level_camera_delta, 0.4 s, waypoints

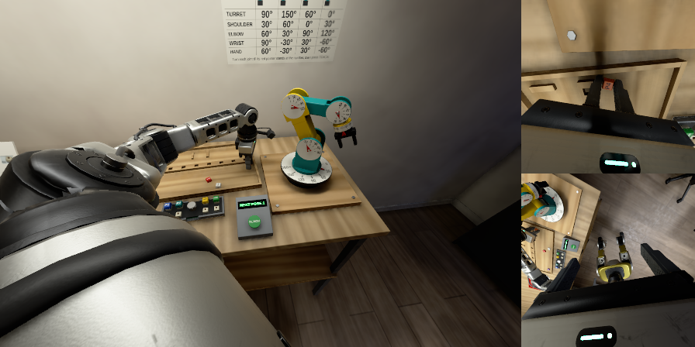R 284 -58 144, 0 100 0, 71 0 -71, 110. L -46 454 543, 0 100 0, -13 0 -99, 22. Base. Head 45 43. Camera 478, 0 68 73, 100 0 0

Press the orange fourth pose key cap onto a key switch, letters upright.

L500500500500500501487 B500500500
